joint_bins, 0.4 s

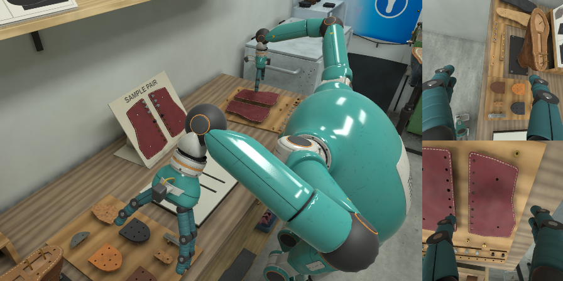R joints 3 123 5 91 -59 72 -98, 443 -513 919, 0 0 -100, 22 -98 0, 126, tips 0 -75 146, 12 74 147, -12 74 147. L joints 117 147 -62 119 -94 104 -5, 243 626 1129, 20 54 -82, 98 -7 19, 126, tips 0 75 145, 12 -74 147, -12 -74 147. Torso joints 393. Base. Camera -17 894 1611, 37 -72 -58, -89 -46 0

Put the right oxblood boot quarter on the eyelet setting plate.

87 135 140 132 133 97 127 255 128 128 128 128 128 128 128 128 128 128 128 128 128 128 128 128 255 128 128 128 128 128 128 128 128 128 128 128 128 128
